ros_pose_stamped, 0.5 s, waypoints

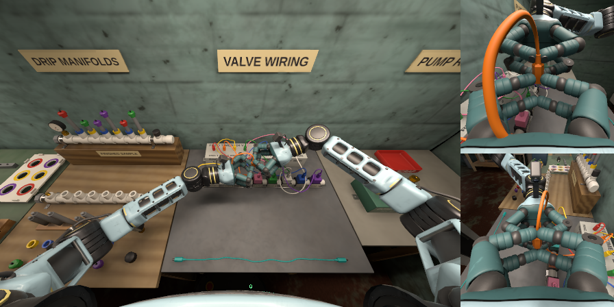R 450 -74 224, -15 89 -44, 99 17 0, 0, tips 18 -7 107, 19 7 107, -19 5 108, -19 -5 108. L 454 -90 203, 20 -98 2, -98 -20 1, 5, tips 19 11 108, 19 -10 108, -19 -5 108, -19 6 108. Base. Head 0 49. Camera 132 -1 649, 66 0 -75, 0 -100 0
right_pose: {position: {x: 0.4501, y: -0.0737, z: 0.2245}, orientation: {x: -0.548, y: -0.647, z: -0.342, w: 0.406}}
right_gripper: {position: 0.0000}
right_thumb: {thumb_x: 0.0185, thumb_y: -0.0069, thumb_z: 0.1070}
right_index: {index_x: 0.0186, index_y: 0.0069, index_z: 0.1071}
right_middle: {middle_x: -0.0186, middle_y: 0.0047, middle_z: 0.1075}
right_ring: {ring_x: -0.0186, ring_y: -0.0046, ring_z: 0.1076}
left_pose: {position: {x: 0.4537, y: -0.0904, z: 0.2028}, orientation: {x: 0.544, y: -0.442, z: 0.550, w: 0.454}}
left_gripper: {position: 0.0045}
left_thumb: {thumb_x: 0.0186, thumb_y: 0.0112, thumb_z: 0.1082}
left_index: {index_x: 0.0186, index_y: -0.0096, index_z: 0.1084}
left_middle: {middle_x: -0.0186, middle_y: -0.0052, middle_z: 0.1077}
left_ring: {ring_x: -0.0186, ring_y: 0.0056, ring_z: 0.1077}
base: {forward: 0.0000, left: 0.0000, turn_left: 0.000}
head: {pan: -0.001, tilt: 0.850}

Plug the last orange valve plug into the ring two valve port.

right_pose: {position: {x: 0.4502, y: -0.0736, z: 0.2242}, orientation: {x: -0.548, y: -0.647, z: -0.342, w: 0.405}}
right_thumb: {thumb_x: 0.0185, thumb_y: 0.0021, thumb_z: 0.1000}
right_index: {index_x: 0.0186, index_y: -0.0071, index_z: 0.0951}
right_middle: {middle_x: -0.0186, middle_y: -0.0104, middle_z: 0.0945}
right_ring: {ring_x: -0.0186, ring_y: 0.0104, ring_z: 0.0937}
left_pose: {position: {x: 0.4533, y: -0.0882, z: 0.2017}, orientation: {x: 0.555, y: -0.449, z: 0.539, w: 0.446}}
left_gripper: {position: 0.0000}
left_thumb: {thumb_x: 0.0185, thumb_y: 0.0029, thumb_z: 0.1024}
left_index: {index_x: 0.0186, index_y: 0.0033, index_z: 0.0987}
left_middle: {middle_x: -0.0186, middle_y: 0.0061, middle_z: 0.0989}
left_ring: {ring_x: -0.0186, ring_y: -0.0054, ring_z: 0.0987}
base: {forward: 0.0000, left: -0.0001, turn_left: 0.000}
